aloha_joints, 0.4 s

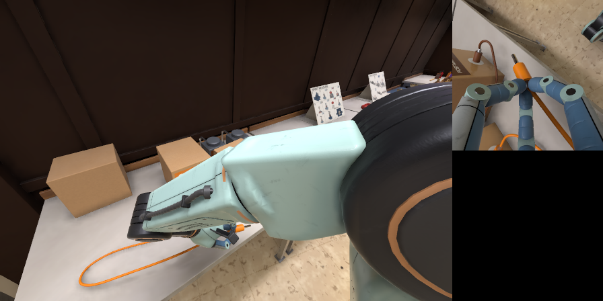R joints -37 2 121 -43 78 -39, 308 51 109, 9 -66 -74, -11 73 -67, 5, tips 0 -11 145, 10 4 146, -9 2 145. Torso joints 154. Base. Camera 63 173 564, 76 -34 -55, -41 -91 0
[-0.650, 0.034, 2.115, -0.753, 1.364, -0.684, 0.03, 0.000, -0.011, 0.145, 0.010, 0.004, 0.146, -0.009, 0.002, 0.145, 0.154, 0.000, 0.000, 0.000]

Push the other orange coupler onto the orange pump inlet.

[-0.622, 0.014, 2.135, -0.768, 1.345, -0.707, 0.00, 0.000, -0.010, 0.144, 0.004, 0.003, 0.143, -0.002, 0.002, 0.142, 0.154, 0.000, 0.000, 0.000]
